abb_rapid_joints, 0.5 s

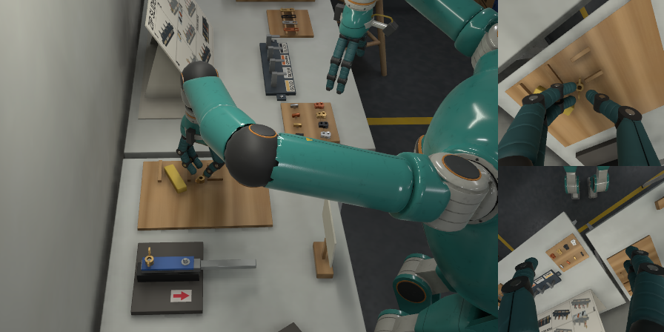R joints 126 50 -50 113 116 -111 10, 368 -53 242, 0 0 -100, 0 100 0, 126, tips 0 -75 146, 12 74 147, -12 74 147. L joints 126 62 -99 86 -74 77 -137, 584 193 50, 0 0 -100, -100 7 0, 14, tips 0 16 146, 12 -15 147, -12 -15 147. Torso joints 363. Camera 79 996 971, 32 -65 -69, -88 -47 3
T_ROB_R: MoveAbsJ [126.2,49.9,-50.3,113.4,116.1,-110.9,9.8], vmax, fine, tool0;
T_ROB_R: g_MoveTo 126.1;
T_ROB_R: Set_thumb [0.0,-74.9,145.6];
T_ROB_R: Set_index [11.5,73.6,146.7];
T_ROB_R: Set_middle [-11.5,73.6,146.7];
T_ROB_L: MoveAbsJ [126.4,61.9,-98.9,86.1,-73.5,76.6,-136.7], vmax, fine, tool0;
T_ROB_L: g_MoveTo 13.6;
T_ROB_L: Set_thumb [0.0,15.9,145.5];
T_ROB_L: Set_index [11.5,-14.8,146.9];
T_ROB_L: Set_middle [-11.5,-14.9,146.8];
Set_torso [362.8];

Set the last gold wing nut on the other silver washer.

T_ROB_L: MoveAbsJ [125.4,61.9,-99.1,86.6,-74.2,75.6,-136.2], vmax, fine, tool0;
T_ROB_L: g_MoveTo 13.2;
T_ROB_L: Set_thumb [0.0,16.0,145.8];
T_ROB_L: Set_index [11.5,-14.7,147.0];
T_ROB_L: Set_middle [-11.5,-14.8,146.9];
